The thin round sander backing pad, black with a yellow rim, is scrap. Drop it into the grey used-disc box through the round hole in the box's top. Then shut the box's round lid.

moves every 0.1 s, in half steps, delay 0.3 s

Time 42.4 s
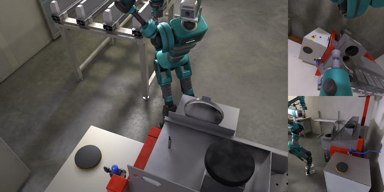C546 R511646519500600500593500537040e469636564

hold
R501504498
R501514496e504512498
R501526496502500501500e508526499
R501536498e510536503
R500546500e505542504
R501554496503500500500e500546497
R504554488504500501500e503542487
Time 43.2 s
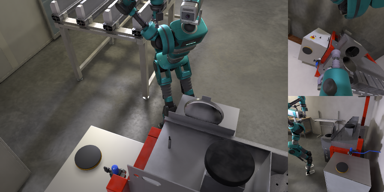C546 R512651518500600501593500537040e470638563

R507548485504500501500e508536483
R507544485504500501500e508534483
R506544487506500502500e507534482
R504542488e507534485
R504540488503500502500e506534487
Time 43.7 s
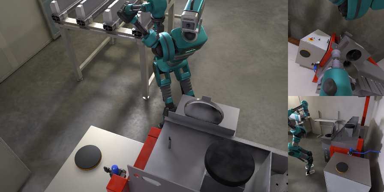C546 R513665515499600504593500537040e471650562

R504542488503500502500e507534485
R506546487504500501500e507534485
R506544487504500501500e507534485
R504542488504500501500e507534485
R504542488504500501500e507534485
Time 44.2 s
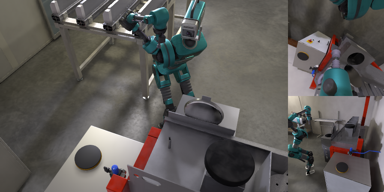C546 R514677512497600508593500537040e473660557

R504544488503500502500e507534485
R506542489503500502500e507534485
R505532491e508534486
R502518494502500501500e509524492
hold
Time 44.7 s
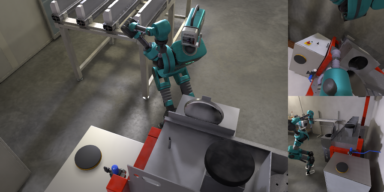C546 R515690508495599512593500537040e475669553

hold
hold
hold
hold
R498502499
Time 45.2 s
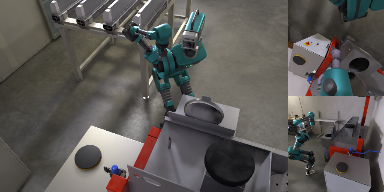C546 R516693507495599513593500537040e476674552

R491500493497504498500
R472498478489514491500
R443496459478524485500
R414498441469536481500e450542511
R385504429464548474500e442556512
R357516416461558472500
R330538405463566470500
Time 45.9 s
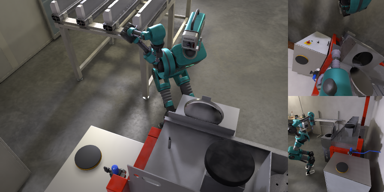C546 R509692502502600504596497528040e471678552

R315566398467570471500e434602483
R312598393474574474500e442610467
R323628389483572479500e456610452
R344650388491568485500e472606436
R373662386497562495500e489596424
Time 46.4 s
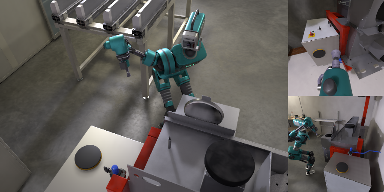C546 R468701478520591464593471477040e454700551

R408658388500554503500e504580418
R437640393503544512500e516564416
R459614401502536520500e525542418
R476584412501528524500
R486554425500522528500
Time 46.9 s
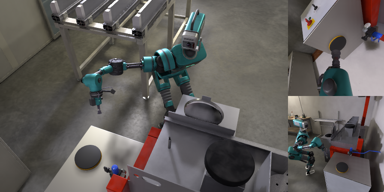C546 R431737450506586449563457435040e448727532

R492530437499516527500
R495512452497510523500
R495502468496508517500
R497498482498504512500
hold
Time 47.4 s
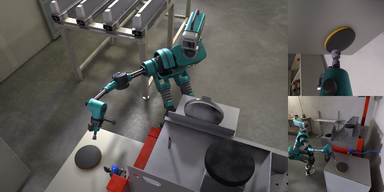C546 R422762424474584453549470418040e456735511

R501500498
hold
hold
R494522495501500498500
R489542488502502497500
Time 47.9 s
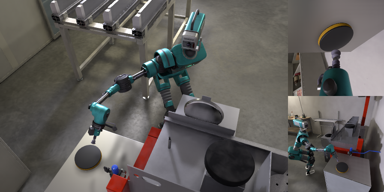C546 R421762420465581453549473417040e459736507

R490550487
R493548489501500498500
R493538492
R497528498
R505514509503500500500
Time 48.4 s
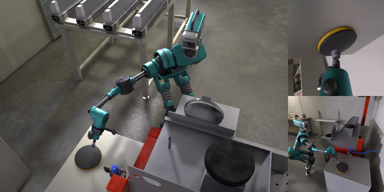C546 R420769418466582454548473416040e462738504

R515506520505500497500
R522504527508500493500
R525504533512500492500
R523504532513500490500
R520504529513500490500
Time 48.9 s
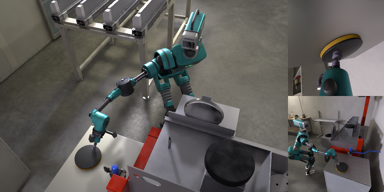C546 R420776419467583456548474416040e462740504

R518506525513500490500
R515504522514500488500
R515504520514500488500
R516504518513500490500
R516504518515500491500
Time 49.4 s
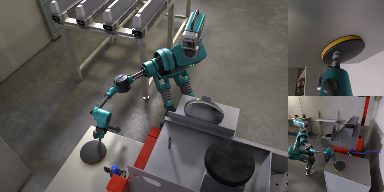C546 R426776426473590464546479414040e457739510

R515504517516500490500
R513504516514500488500
R512504517513500490500
R512504517513500490500
R512504514513500490460
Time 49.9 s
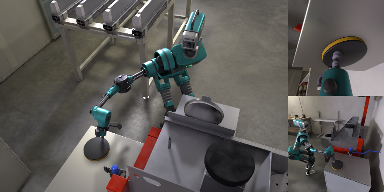C546 R430776432483596478544487411040e458738509

R511504512512500492500
R508502509511500493500
R505502507
hold
hold
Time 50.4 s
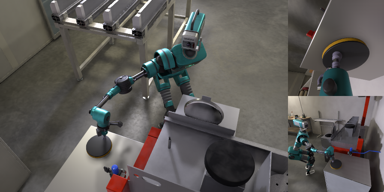C546 R433777436492599489543493410040e460738507

R500502500
hold
hold
R500498500
R500488500e500488500
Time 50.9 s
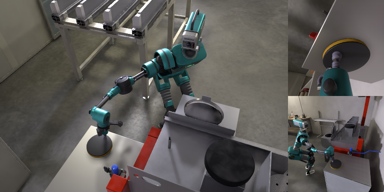C546 R434777437494599492543495410000e460738506

R500476500e502476501
R500462500498500499500e503470500
R500458500e503468500
R500464500e503468500
R500470500e503470500
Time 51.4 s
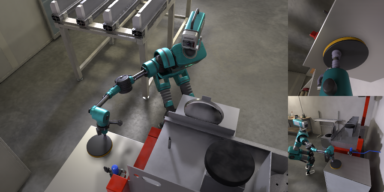C546 R434774437494599492543495410000e460736506

R500470500e503472500
R500470500e503474500
R500472500e503474500
R500474500e503474500
R500474500e503474500
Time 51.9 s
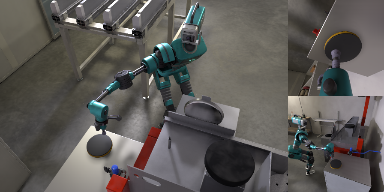C546 R434764437494599491543494410000e461727506

R500470500e503470500
R501468498e503466500
R501468498e503466500
R500472500e503470500
R500472500e503470500
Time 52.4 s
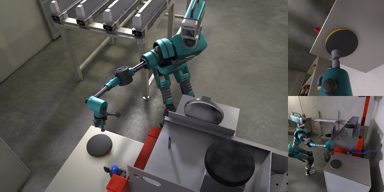C546 R434756437494599491543494410000e462719506

R500468500e503468500
R500470500e504470501
R500466500e503464500
R500468500e504462498
R500474500e506468499
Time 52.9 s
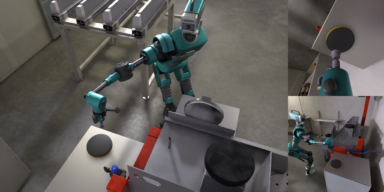C546 R434747436494599491543494410000e463710505

R500484500e506470499
R500496500502500501500
R500502500
hold
hold
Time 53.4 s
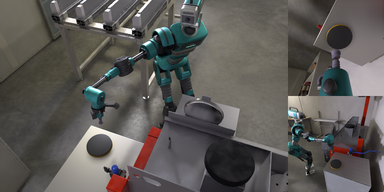C546 R434739437494599491543494410000e464701505

hold
R500528500499500502540
R499560502497500500500
R499576502496500502500
R499582502496500502492
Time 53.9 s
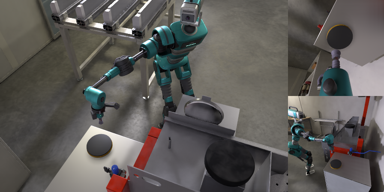C546 R434740437494599492543495410000e464700505

R499584502496500502500
R499584502496500502500
R499576502
R497562500497500500500
R500546497
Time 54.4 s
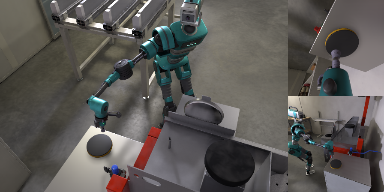C546 R433761437492599489543494410040e463710507

R500532497
R498514499
R500504500
hold
hold
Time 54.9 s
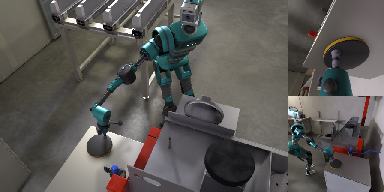C546 R433776437491599487543492410000e467716504

R500488500
R503470502
R511456519
R520454536
R525464543
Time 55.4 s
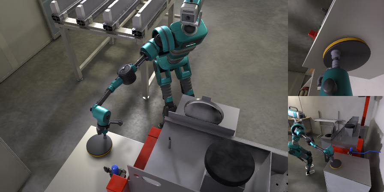C546 R433775437491599487543492410000e467716505

R524476537
R514488521
R505494507
R500498500
hold
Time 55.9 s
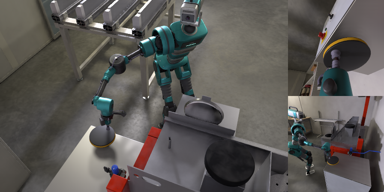C546 R439766446491599487544492410000e453708519

R503496500
R516488505500498500500
R536478513500496500500
R555466521500494500500
R570456525502492501500
R580452528502492501500
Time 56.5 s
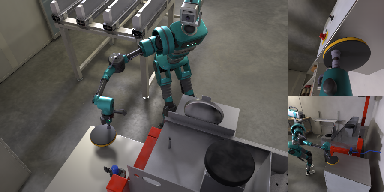C546 R440764446491599487544492411000e452706521

R584452529500490500500
R585452532501490498500e493484515
R585452532503492500500e497492510
R586454533502492501500
R588458534502490501500
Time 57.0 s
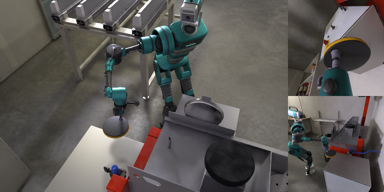C546 R460753453491599487551493414000e449695527

R588458534501490498500
R588460534501492498500
R589462536501492498500
R589464536501492498500
R591466537501492498500
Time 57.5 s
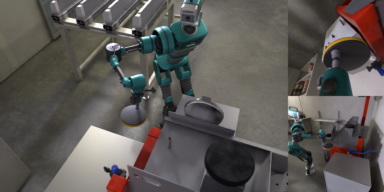C546 R484741463492599487558494419000e449694527

R591468537501492498500
R592472535500492500500e550542435
R595474532502492501500e560522428
R598476525503490500500e566508427
R600482516501490498500e573498431
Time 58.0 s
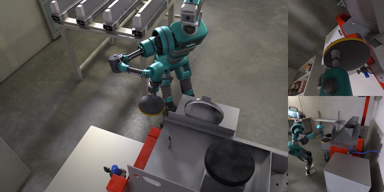C546 R509731473494599488564494423000e455707516

R600490506500490497500e576490438
R600496493500490497500e578480444
R599504479501490498500e577472452
R595510468501490498500e572466461
R591516460500490497500e565464470
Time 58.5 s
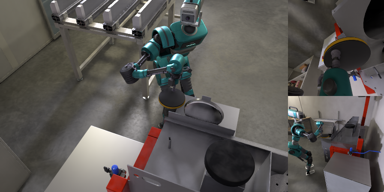C546 R533726479495599489570495429000e475708496

R587520455498490496500e568468475
R580524454500492497500e567484480
R571526459500492497500
R551528472
R531528484
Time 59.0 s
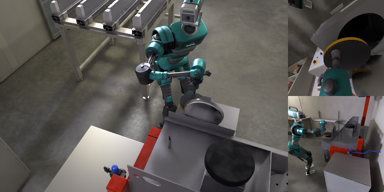C546 R562730470497599490577495436000e496699486

R513518493
hold
hold
hold
R500514500
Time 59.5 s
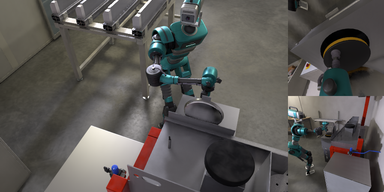C546 R575736464499599490579495439000e508701483

R502530501
R502532501
R500526500500500500530
R499514502
hold
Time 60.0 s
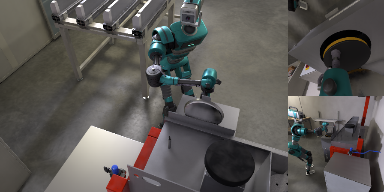C546 R575740464499599490579495439000e508703483

hold
hold
hold
hold
hold
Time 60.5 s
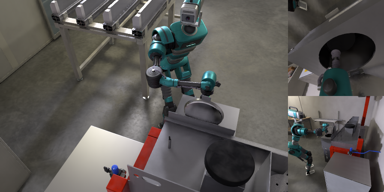C546 R575743464499599490579495439040e507704483

hold
R499490494493500502500
R499478489485500503500
R500468487477502507500
R498460483471502510500
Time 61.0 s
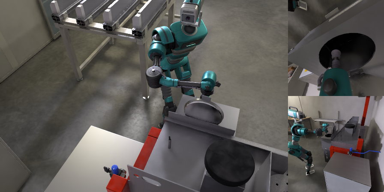C546 R575743464499599490579495439040e507704483

R497456482468502511500
R497454482466502511500
R498452480464502512500
R499452482466502514500
R498454480467504512500e515456504
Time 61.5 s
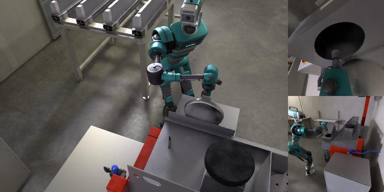C546 R574734460492594467579486440040e509697483

R496456479466502511500e511448506
R495456481466502511500e512454507
R493458479466502511500e511458509
R492460478466502511500e511454512
R489464478467502512500e508460512
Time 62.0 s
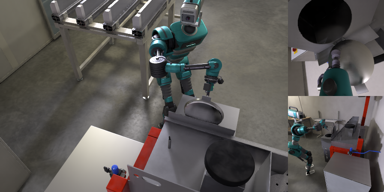C546 R574721454481577439580476445040e512685484

R488466480467502512500e510460513
R488466477466502511500e510462513
R486468476466504511500e513460516
R483470476466504511500e512466514
R483470479466502511500
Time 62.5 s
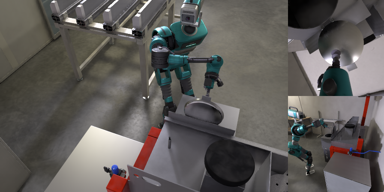C546 R571710448472550418582468452040e515674487

R483472476467502512500
R483476471470502512500
R482480468473502509460
R482490468481502505500
R485498468490500503500
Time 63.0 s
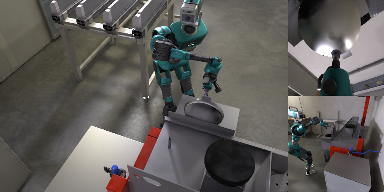C546 R567702442466521408584463461040e517666490

R487502469
R490502474
R494500485
hold
hold
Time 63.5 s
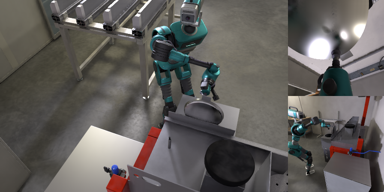C546 R562699432465502406586461467000e516667490

R506502518493500502500
R516506538485500506500e531486507
R522512556480500509500e556478514
R526518564477500510500e573480517
R526524564474500510500e586488520
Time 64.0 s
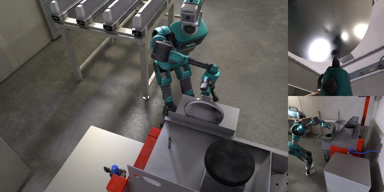C546 R562699431464501407586461467000e517667490

R525528561477500510500e602486533
R523532557489492504500e579486532
R523530554503484500500e542492521
R524528550514480496500e514492511
R527524550519478495540
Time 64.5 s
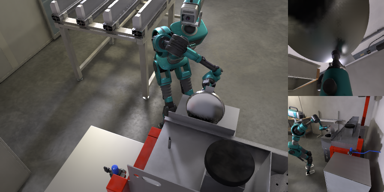C546 R569705448467475409590463477000e538663495

R529526547522478495500
R530528542521476496500
R532532543517474498500
R532538546516474500500
R529548541513474500500
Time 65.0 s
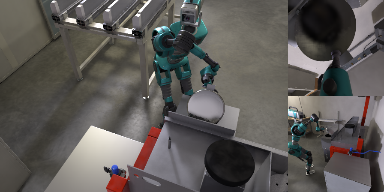C546 R576713462483486402592462490000e544661499

R524556534513474500500
R516564528513472500500
R509566520512474502500
R507560513510482503500
R505554509509492502500
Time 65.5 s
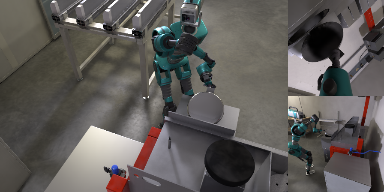C546 R584725474508500400592462507040e549665498

R502548507507498501500
R502544504507500501500
R500542503506500502500
R500538503506500502500
R502522501
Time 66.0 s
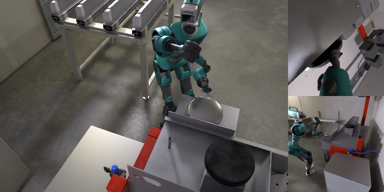C546 R586741478522509403591461517040e553675496

hold
hold
hold
R496492530502498501500
R493480556504498501500e527478524
